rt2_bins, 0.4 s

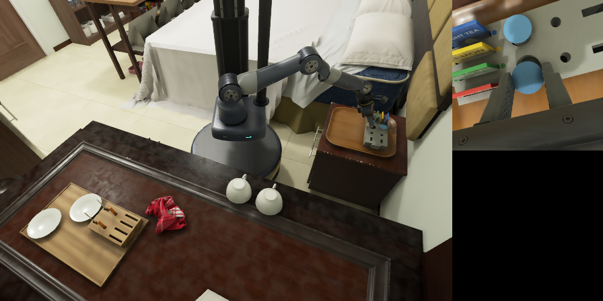R 9 743 80, 17 47 -87, 94 -34 0, 35. Base. Camera 1013 107 996, -65 -11 -75, -8 99 -8

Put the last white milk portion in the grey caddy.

0 131 136 127 131 129 128 186 128 128 128
